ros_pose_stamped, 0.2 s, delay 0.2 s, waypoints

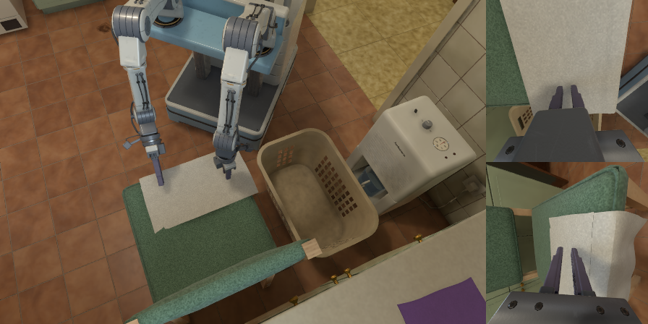R 846 42 534, 64 45 -62, -51 -36 -78, 16. L 725 247 522, 2 2 -100, -70 -71 -3, 16. Camera 1167 431 1606, -42 -12 -90, -36 93 4
right_pose: {position: {x: 0.8464, y: 0.0418, z: 0.5336}, orientation: {x: -0.800, y: 0.414, z: -0.199, w: 0.386}}
right_gripper: {position: 0.0159}
left_pose: {position: {x: 0.7250, y: 0.2468, z: 0.5218}, orientation: {x: -0.924, y: 0.381, z: -0.004, w: 0.013}}
left_gripper: {position: 0.0160}

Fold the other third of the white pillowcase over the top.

right_pose: {position: {x: 0.8506, y: 0.0474, z: 0.5096}, orientation: {x: -0.800, y: 0.416, z: -0.199, w: 0.384}}
left_pose: {position: {x: 0.7325, y: 0.2495, z: 0.4978}, orientation: {x: -0.924, y: 0.383, z: -0.004, w: 0.002}}
